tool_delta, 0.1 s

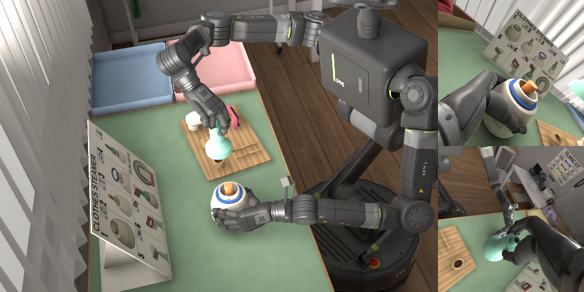R -97 932 1070, 1 100 0, 77 0 -64, 35, tips 16 22 124, 24 72 126, 6 72 126, -10 42 58, -21 41 53. L -74 1131 961, -66 25 71, 73 1 68, 96, tips 15 19 120, 21 -98 127, 4 -100 126, -12 -102 122, -28 -97 106. Base. Camera 1192, -6 68 73, 100 9 0

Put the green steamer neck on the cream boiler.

R479529500500500495485t500503499i499497499m500498500r500500501l501499501 L497499500500499499493t499485503i499513503m500507500r501505501l500498500 B500500500
